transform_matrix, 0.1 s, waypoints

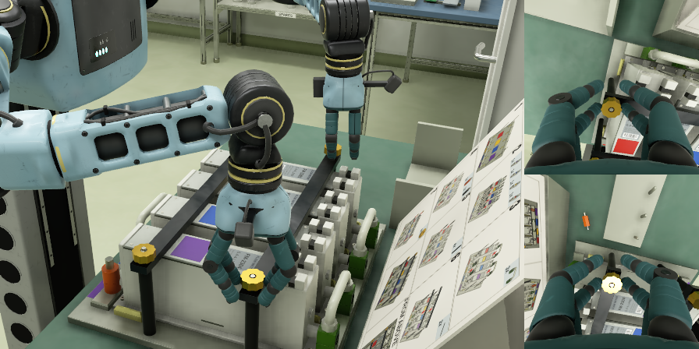R 506 -344 157, 2 -8 -100, -97 -25 0, 22, tips 19 -18 131, 19 20 131, -19 21 132, -19 -21 131. L 519 57 157, 8 1 -100, 22 -98 0, 19, tips 19 18 131, 19 -18 132, -19 -21 132, -19 21 132. Base. Camera 710 -896 636, -29 82 -49, 94 35 3
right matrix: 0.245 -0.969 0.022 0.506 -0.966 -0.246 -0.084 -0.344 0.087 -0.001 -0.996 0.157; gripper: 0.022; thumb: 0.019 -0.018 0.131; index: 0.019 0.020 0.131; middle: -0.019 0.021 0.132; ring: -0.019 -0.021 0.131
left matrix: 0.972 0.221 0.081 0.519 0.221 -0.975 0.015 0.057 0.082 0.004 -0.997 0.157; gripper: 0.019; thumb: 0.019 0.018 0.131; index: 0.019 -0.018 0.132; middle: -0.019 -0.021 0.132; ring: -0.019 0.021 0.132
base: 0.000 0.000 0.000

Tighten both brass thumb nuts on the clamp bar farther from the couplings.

right matrix: 0.021 -1.000 0.001 0.502 -0.996 -0.022 -0.086 -0.344 0.086 0.000 -0.996 0.157; gripper: 0.015; thumb: 0.019 -0.018 0.130; index: 0.019 0.019 0.130; middle: -0.019 0.017 0.130; ring: -0.019 -0.018 0.130
left matrix: 0.997 -0.004 0.082 0.520 -0.004 -1.000 -0.003 0.053 0.082 0.003 -0.997 0.157; gripper: 0.010; thumb: 0.019 0.012 0.131; index: 0.019 -0.012 0.132; middle: -0.019 -0.021 0.131; ring: -0.019 0.021 0.131
